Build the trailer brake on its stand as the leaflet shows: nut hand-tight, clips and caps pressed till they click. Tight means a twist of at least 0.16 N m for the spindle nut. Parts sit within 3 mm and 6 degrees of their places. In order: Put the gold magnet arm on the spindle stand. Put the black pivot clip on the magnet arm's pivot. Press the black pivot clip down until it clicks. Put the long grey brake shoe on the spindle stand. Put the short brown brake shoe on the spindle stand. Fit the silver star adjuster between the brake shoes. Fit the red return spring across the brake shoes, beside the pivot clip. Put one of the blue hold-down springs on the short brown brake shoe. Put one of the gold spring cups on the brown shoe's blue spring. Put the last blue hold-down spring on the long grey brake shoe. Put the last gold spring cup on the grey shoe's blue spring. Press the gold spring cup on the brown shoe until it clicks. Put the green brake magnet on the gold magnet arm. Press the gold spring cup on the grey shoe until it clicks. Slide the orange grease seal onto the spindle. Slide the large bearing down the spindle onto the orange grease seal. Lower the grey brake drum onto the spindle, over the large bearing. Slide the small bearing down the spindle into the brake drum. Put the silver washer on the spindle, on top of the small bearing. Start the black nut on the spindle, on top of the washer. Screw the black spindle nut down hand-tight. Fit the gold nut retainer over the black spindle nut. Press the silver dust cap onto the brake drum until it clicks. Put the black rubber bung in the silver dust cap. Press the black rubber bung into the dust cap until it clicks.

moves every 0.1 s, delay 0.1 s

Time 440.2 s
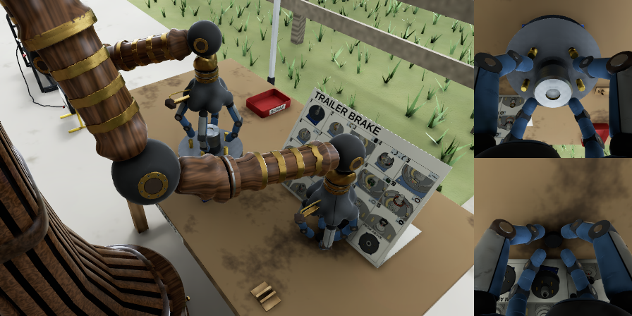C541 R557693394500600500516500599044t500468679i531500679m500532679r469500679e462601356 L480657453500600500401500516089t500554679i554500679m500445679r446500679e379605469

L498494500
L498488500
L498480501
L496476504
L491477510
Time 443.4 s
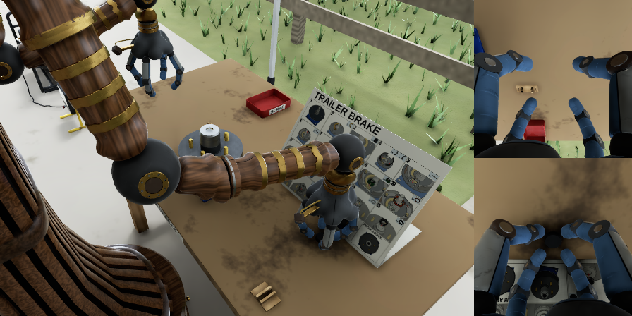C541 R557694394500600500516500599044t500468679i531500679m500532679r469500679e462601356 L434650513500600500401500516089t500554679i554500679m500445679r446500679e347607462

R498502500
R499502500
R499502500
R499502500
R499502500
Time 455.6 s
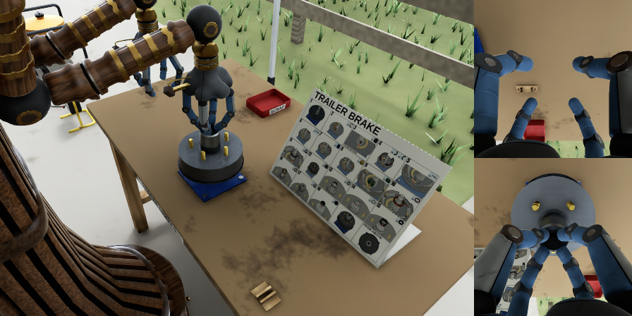C541 R481648453500600500516500599026t500477680i524500680m500523680r478500679e392596403 L434650513500600500401500516089t500554679i554500679m500445679r446500679e347607462

Rt500497500i502500500m500503500r497500500
Rt500492500i506500500m500507500r493500500
Rt500492499i505500499m500507499r494500500
Rt500495499m500504499r496500500
Rt500500499
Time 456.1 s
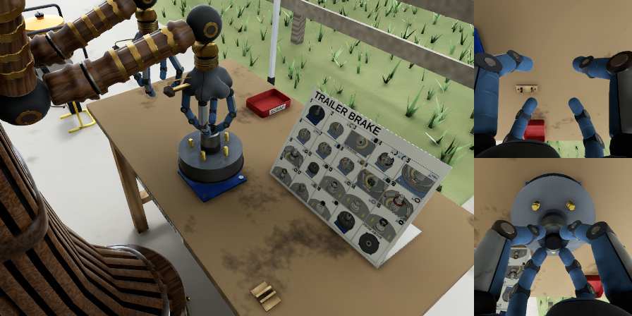C541 R481648453500600500516500599041t500469679i529500679m500530679r471500678e392596403 L434650513500600500401500516089t500554679i554500679m500445679r446500679e347607462

hold
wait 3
R499497499
R499494500
R499493500
R500493499
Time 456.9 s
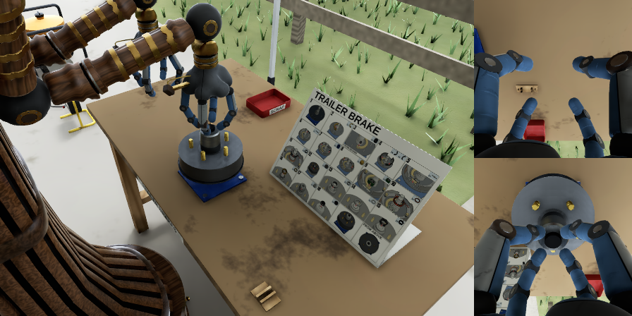C541 R481647453500600500516500599041t500470678i530500679m500530678r470500679e392596403 L434650513500600500401500516089t500554679i554500679m500445679r446500679e347607462

hold
hold
hold
Rt500504500i496500500m500496500r504500500
hold
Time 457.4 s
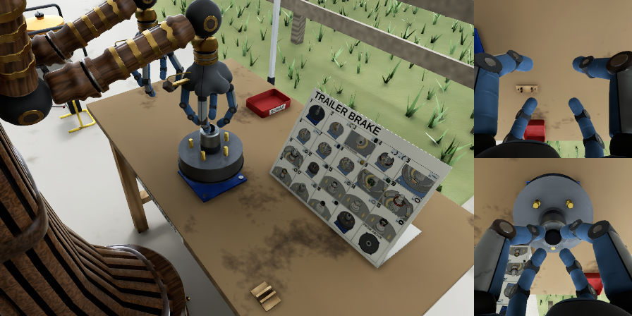C541 R481645453500600500516500599040t500470678i530500679m500530678r470500679e392596403 L434650513500600500401500516089t500554679i554500679m500445679r446500679e347607462

Rt500504500i496500500m500496500r504500500
Rt500504500i495500500m500496500r505500500
Rt500504500i495500500m500496500
Rt500504500i495500500m500495500r505500500
Rt500504500i495500500m500495500r505500500
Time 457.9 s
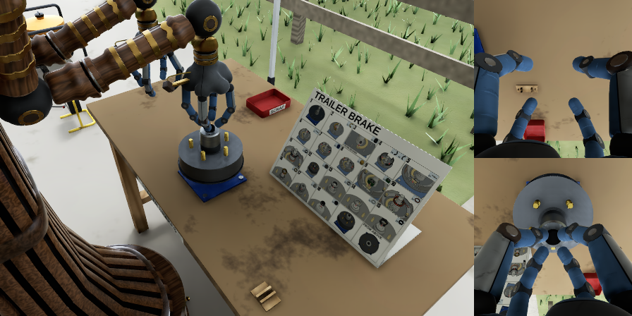C541 R481645453500600500516500599027t500477678i523500679m500524679r477500679e392596403 L434650513500600500401500516089t500554679i554500679m500445679r446500679e347607462

Rt500504500i495500500m500495500r505500500
Rt500504500i495500500m500495500r505500500
Rt500504500i495500500m500495500r505500500
Rt500504500i495500500m500495500r505500500
Rt500504501i494500500m500495500r506500500
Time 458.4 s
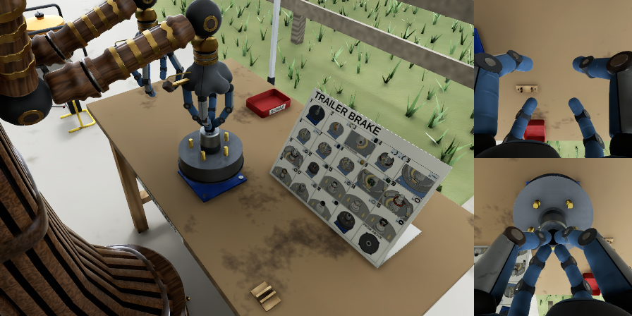C541 R481645453500600500516500599014t500483679i516500679m500517679r484500679e392596403 L434650513500600500401500516089t500554679i554500679m500445679r446500679e347607462

Rt500504501i494500500m500494500r506500500
Rt500505500i494500500m500494500r506500500
Rt500506499i493500499m500494499r507500499
Rt500507499m500493499
Rt500505497i492500496m500492496r508500496
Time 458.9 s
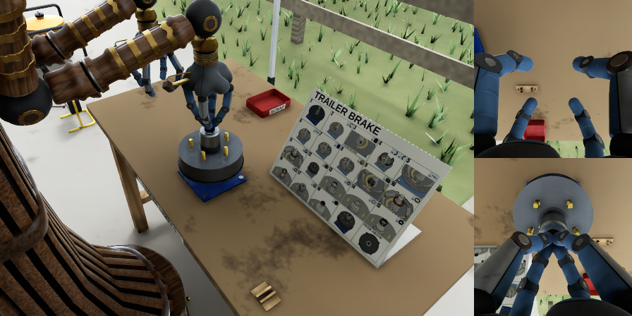C541 R481645453500600500516500599005t500488680i511500681m500512681r489500681e392596403 L434650513500600500401500516089t500554679i554500679m500445679r446500679e347607462

Rt500514492i479500488m500479488r521500488
Rt500523485i467500477m500467477r533500477
Rt500528481i460500469m500460469r540500469
Rt500528481
hold
R499501499
R499502499
R499503499
hold
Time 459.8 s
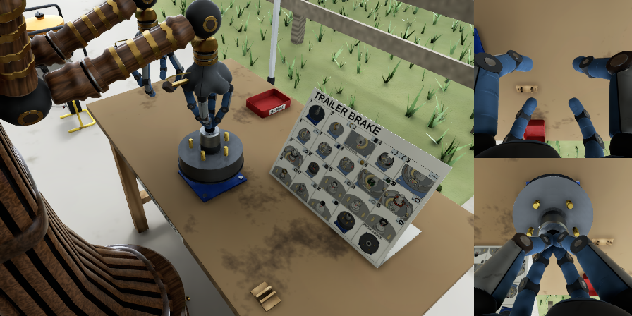C541 R480645453500600500516500599000t500490679i509500680m500510680r491500680e392596403 L434650513500600500401500516089t500554679i554500679m500445679r446500679e347607462

R500502499
R500503499
R500503499
R500503500
R500504500
R500505499
R500506499
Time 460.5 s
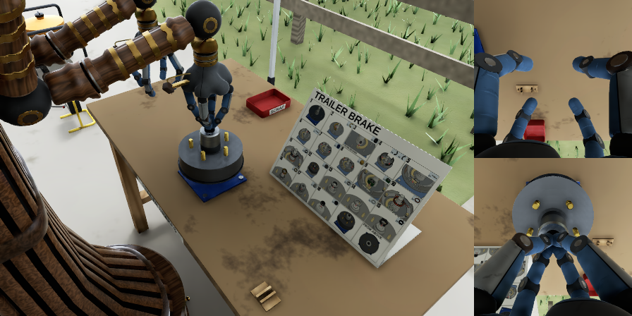C541 R480646453500600500516500599000t500490679i509500680m500510680r491500680e392596403 L434650513500600500401500516089t500554679i554500679m500445679r446500679e347607462

R500506500
R500507500
R499508500
hold
R500509500
R500510499
R500501499
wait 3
